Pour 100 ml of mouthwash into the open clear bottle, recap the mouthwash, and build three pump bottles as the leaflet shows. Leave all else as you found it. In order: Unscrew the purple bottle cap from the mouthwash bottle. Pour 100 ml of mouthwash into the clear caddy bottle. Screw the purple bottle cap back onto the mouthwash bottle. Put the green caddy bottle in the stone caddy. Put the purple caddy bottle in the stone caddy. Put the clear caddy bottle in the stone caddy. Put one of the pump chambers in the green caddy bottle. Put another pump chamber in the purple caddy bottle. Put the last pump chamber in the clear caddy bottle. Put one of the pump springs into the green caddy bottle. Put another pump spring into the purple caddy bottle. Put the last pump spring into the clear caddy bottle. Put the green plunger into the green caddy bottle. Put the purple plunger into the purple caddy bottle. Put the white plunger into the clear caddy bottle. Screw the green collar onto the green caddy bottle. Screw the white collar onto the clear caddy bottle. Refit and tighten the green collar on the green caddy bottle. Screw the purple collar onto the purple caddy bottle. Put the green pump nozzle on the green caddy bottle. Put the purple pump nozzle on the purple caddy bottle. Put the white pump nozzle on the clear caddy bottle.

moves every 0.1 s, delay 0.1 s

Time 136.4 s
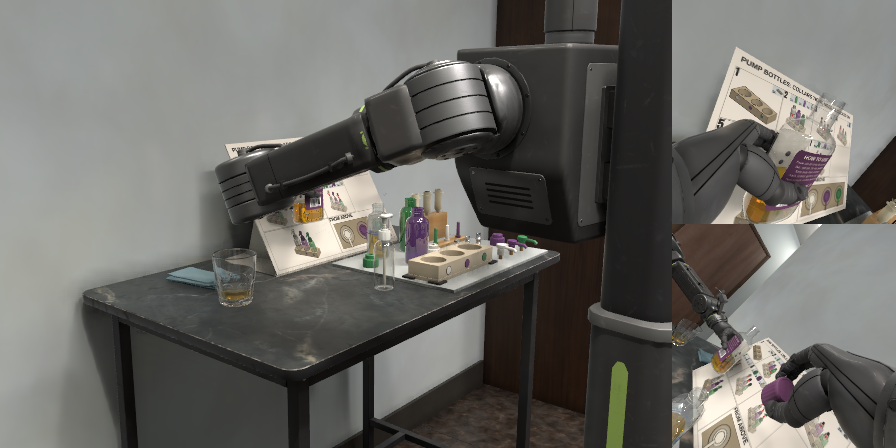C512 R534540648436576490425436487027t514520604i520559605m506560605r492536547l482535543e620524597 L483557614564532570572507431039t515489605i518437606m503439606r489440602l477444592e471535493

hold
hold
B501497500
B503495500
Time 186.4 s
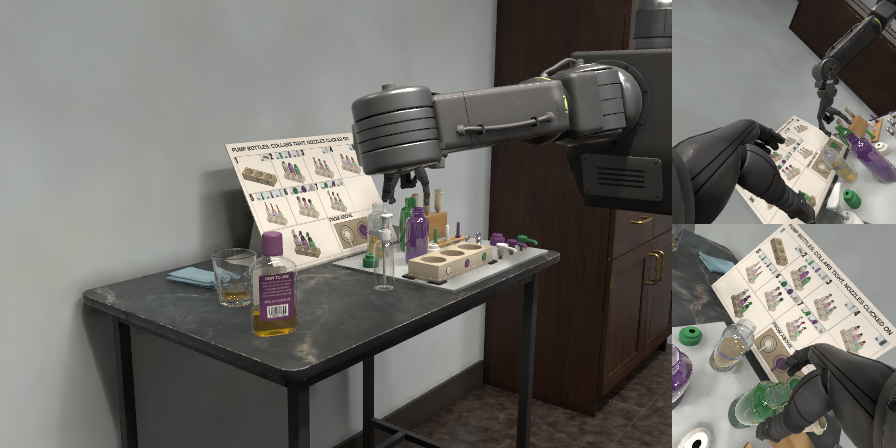C512 R541568645500600500407500536068t513499605i520580606m505580605r492534555l483533550e638521644 L521543571493577564509564424080t513507604i518414605m503415606r489414603l476414587e518513452

R501525500
R501517499
hold
hold
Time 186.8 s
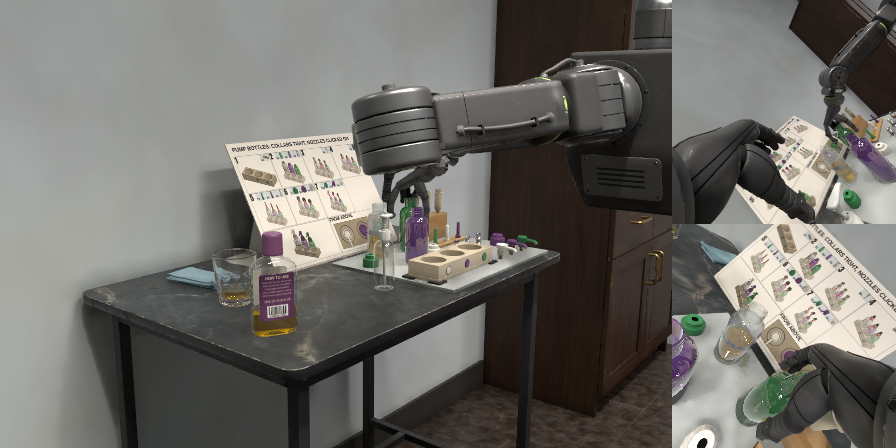C512 R541575645500600500407500536068t513499605i520580606m505580605r492534555l483533550e638523643 L521543571493577564509564424080t513507604i518414605m503415606r489414603l476414587e518513452

hold
hold
Rt500502500i499499500m500497500
Rt500508500i499493500m500492500
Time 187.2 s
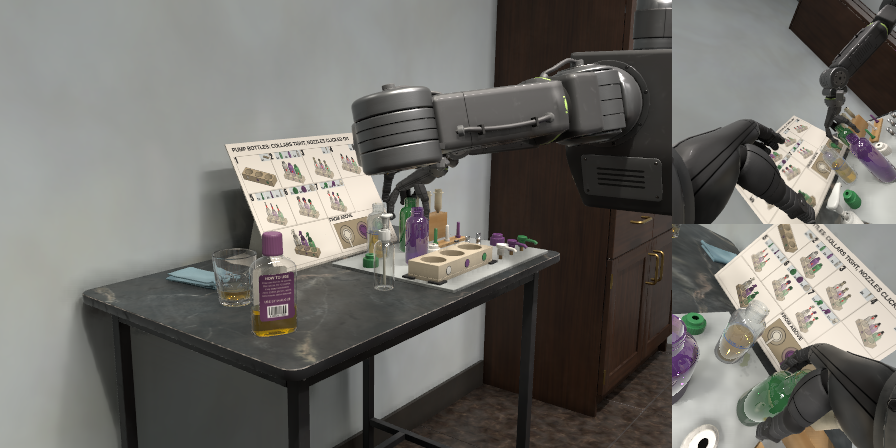C512 R541575645500600500407500536067t513499605i520580606m505579605r492534555l483533550e638524643 L521543571493577564509564424080t513507604i518414605m503415606r489414603l476414587e518513452

Rt500511500i500490500m500488500
Rt500510500i500490500m500493500
Rt500503500i500497500m500495500
Rt500503500i500497500m500497500
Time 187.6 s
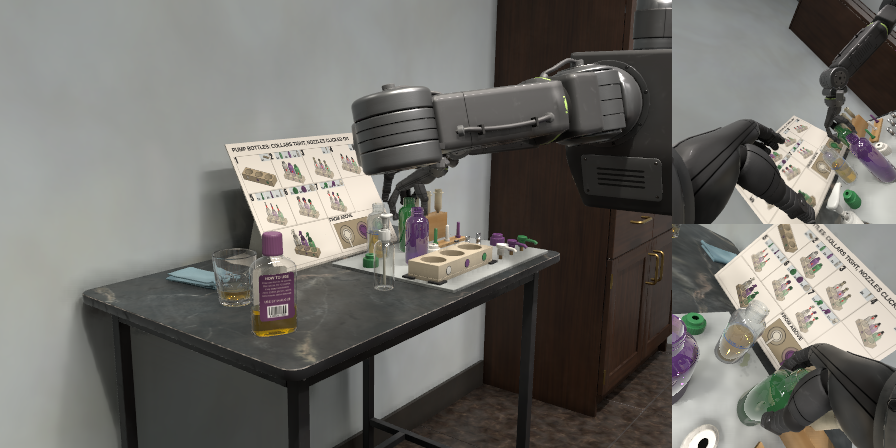C512 R541575645500600500407500536047t513509605i520569606m505569605r492534555l483533550e638524643 L521543571493577564509564424080t513507604i518414605m503415606r489414603l476414587e518513452

Rt500509499i500496499m500495499
Rt502532492i499484498m500485496r500500498l500500498
Rt505549479i498475494m499475491
Rt505546480m499475491r500500497l500500498
